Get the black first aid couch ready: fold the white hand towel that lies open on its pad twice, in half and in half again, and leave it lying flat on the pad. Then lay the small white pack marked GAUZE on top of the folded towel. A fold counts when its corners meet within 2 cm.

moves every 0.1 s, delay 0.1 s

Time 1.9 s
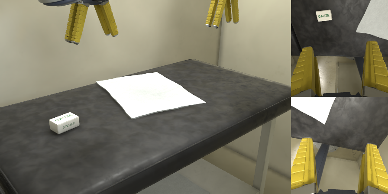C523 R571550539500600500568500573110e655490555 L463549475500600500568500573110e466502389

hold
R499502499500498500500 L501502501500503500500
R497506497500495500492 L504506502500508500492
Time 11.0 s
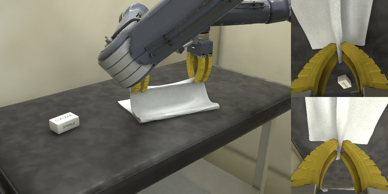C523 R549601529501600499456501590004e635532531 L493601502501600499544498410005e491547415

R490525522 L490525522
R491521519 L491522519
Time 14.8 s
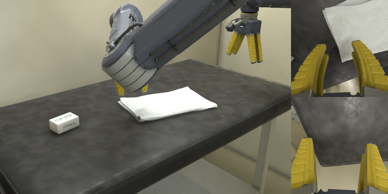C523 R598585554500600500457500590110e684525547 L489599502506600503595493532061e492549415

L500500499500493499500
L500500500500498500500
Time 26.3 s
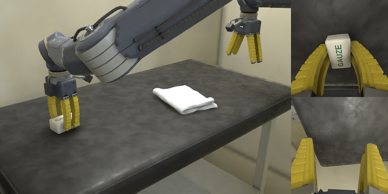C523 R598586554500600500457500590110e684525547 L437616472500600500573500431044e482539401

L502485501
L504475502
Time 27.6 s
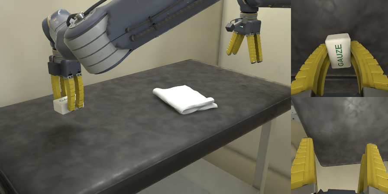C523 R598586554500600500457500590110e684525547 L442600475500600500573500431044e479534397

L543494523
L547493525
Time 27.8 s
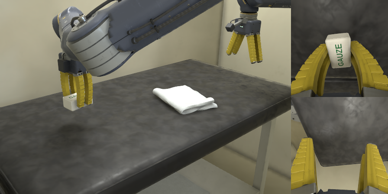C523 R598586554500600500457500590110e684525547 L450599479500600500573500431044e479535398

L548494526
L548496525e508510518
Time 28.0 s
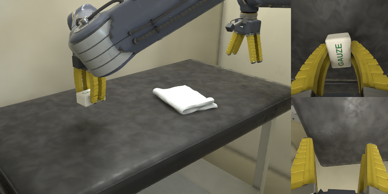C523 R598586554500600500457500590110e684525547 L460597484499600500573500431044e480536400

L548497525
L549498526
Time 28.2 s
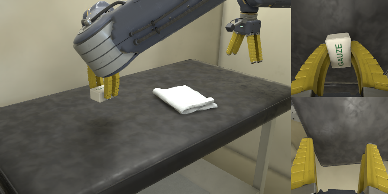C523 R598586554500600500457500590110e684525547 L470596489499600500573500431044e482538404

L548499526
L548500525e513511526
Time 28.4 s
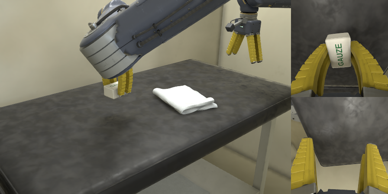C523 R598586554500600500457500590110e684525547 L480596495499600500573500431044e484540409

L548500525e515512527
L549501526e516511529
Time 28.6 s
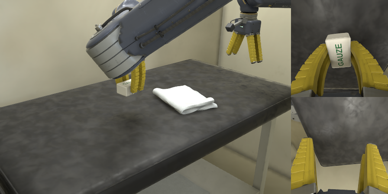C523 R598586554500600500457500590110e684525547 L490596500500600500573500431044e486542414

L548502526e517510530
L548503526e519510530
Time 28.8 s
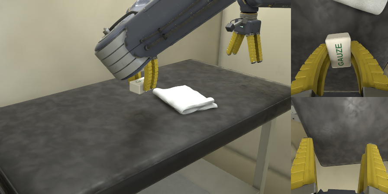C523 R598586554500600500457500590110e684525547 L500596506500600500573500431044e490544420

L548504525e521510531
L547505525e523510531
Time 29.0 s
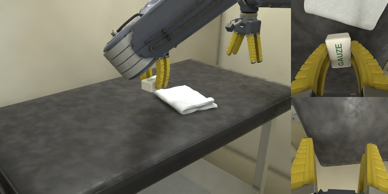C523 R598586554500600500457500590110e684525547 L511597511500600500573500431044e494546427

L545507524e524510529
L542509522e525510526
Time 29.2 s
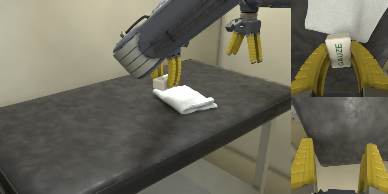C523 R598586554500600500457500590110e684525547 L521598516500600500573500431044e498548434

L533510517
L523513512
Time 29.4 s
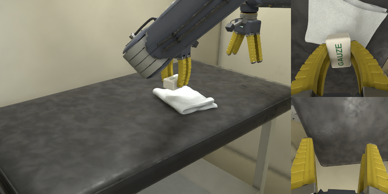C523 R598586554500600500457500590110e684525547 L530599521500600500573500431044e504550440

L514518507
L509523504
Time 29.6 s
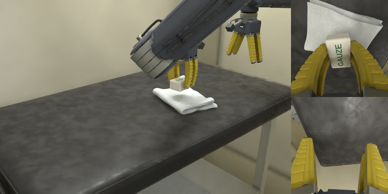C523 R598586554500600500457500590110e684525547 L535602524500600499573500431044e508552443

L504521502
L501515501501500500537
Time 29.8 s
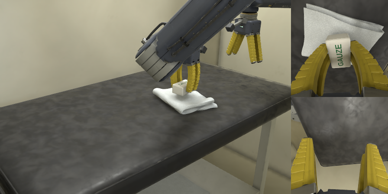C523 R598586554500600500457500590110e684525547 L537607525500600499573499431044e511554443

L500507500
hold
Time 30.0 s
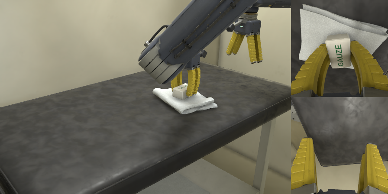C523 R598586554500600500457500590110e684525547 L537610525500600500573500431044e512555443

hold
hold
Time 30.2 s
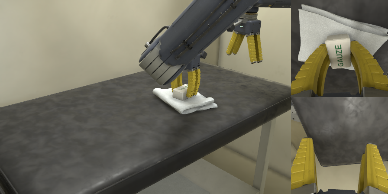C523 R598586554500600500457500590110e684525547 L537611525500600500573500431046e512556443

hold
hold
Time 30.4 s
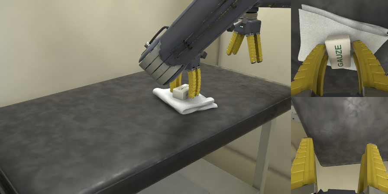C523 R598586554500600500457500590110e684525547 L537611525500600500573500431069e512556442

hold
hold
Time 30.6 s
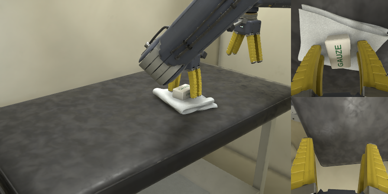C523 R598586554500600500457500590110e684525547 L537611525500600500573500431082e512556442

L500492500
L500483500
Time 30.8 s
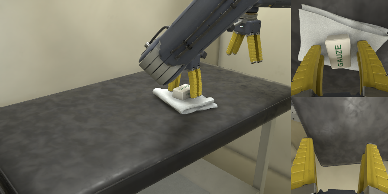C523 R598586554500600500457500590110e684525547 L537611525500600500573500431082e512556442

L500471500
L500464499e487486506
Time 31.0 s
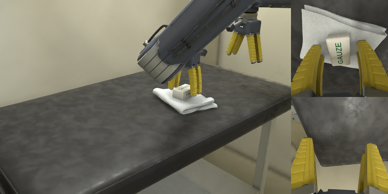C523 R598586554500600500457500590110e684525547 L537607525500600500573500431082e511554443

L497456494e481481504
L494454487
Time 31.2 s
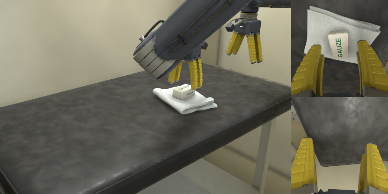C523 R598586554500600500457500590110e684525547 L537600525500600501573501431082e508551444

L489456477
L486461470
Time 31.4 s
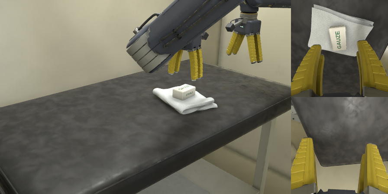C523 R598586554500600500457500590110e684525547 L536590522500600501573501431082e503547444

L485468465
L485474466e472479476
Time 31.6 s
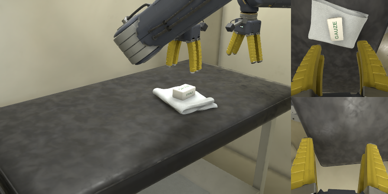C523 R598586554500600500457500590110e684525547 L533582516499600501573501431082e495541440

L488482472
L492490480
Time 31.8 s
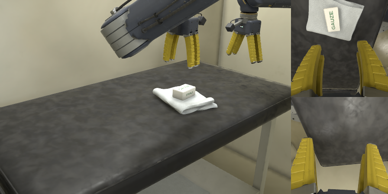C523 R598586554500600500457500590110e684525547 L530576509499600501573501431082e489536435

L496496490
hold
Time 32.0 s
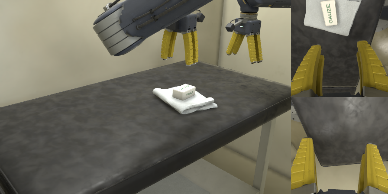C523 R598586554500600500457500590110e684525547 L528573505500600501573501431082e486534432

hold
hold
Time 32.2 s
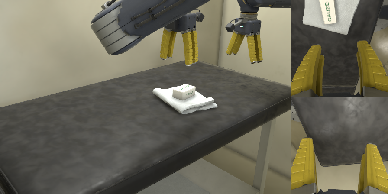C523 R598586554500600500457500590110e684525547 L528573504500600501573500431082e485533431

hold
hold
